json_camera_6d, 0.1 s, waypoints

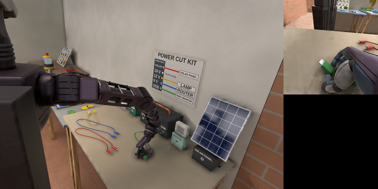R 15 342 867, 17 98 -14, -94 12 -31, 17, tips 14 19 90, 14 60 91, 5 36 62, -8 34 55, -18 33 50. Base. Camera 639, 8 -92 -37
{"arm": {"position": [0.015, 0.342, 0.867], "rotation": [0.289, -0.187, -0.939, -0.942, 0.118, -0.314], "gripper": 0.017, "thumb": [0.014, 0.019, 0.090], "index": [0.014, 0.060, 0.091], "middle": [0.005, 0.036, 0.062], "ring": [-0.008, 0.034, 0.055], "little": [-0.018, 0.033, 0.050]}, "base": [0.000, 0.000, 0.000]}

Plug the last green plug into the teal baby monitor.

{"arm": {"position": [0.015, 0.342, 0.868], "rotation": [0.284, -0.182, -0.941, -0.943, 0.122, -0.308], "gripper": 0.017, "thumb": [0.014, 0.019, 0.090], "index": [0.014, 0.060, 0.092], "middle": [0.005, 0.036, 0.062], "ring": [-0.008, 0.034, 0.055], "little": [-0.018, 0.033, 0.051]}, "base": [0.000, 0.000, 0.000]}
